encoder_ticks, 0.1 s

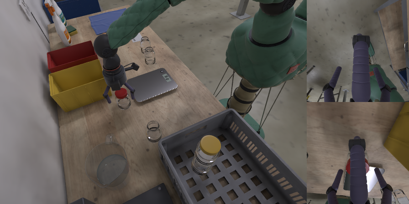R joints 95 40 11 50 3 59 -51, -25 -850 968, 1 0 -100, -71 -71 0, 102. L joints -32 48 1 74 -18 69 40, 555 -106 1168, 0 0 -100, 0 -100 0, 102. Torso joints 330. Camera 489 -896 1520, -59 22 -78, 42 91 -6
3132,2503,2170,2619,2078,2719,1463,102,1685,2591,2061,2889,1842,2834,2505,102,330

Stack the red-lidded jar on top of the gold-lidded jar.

3131,2520,2174,2613,2077,2704,1464,62,1686,2591,2061,2890,1842,2834,2505,102,330
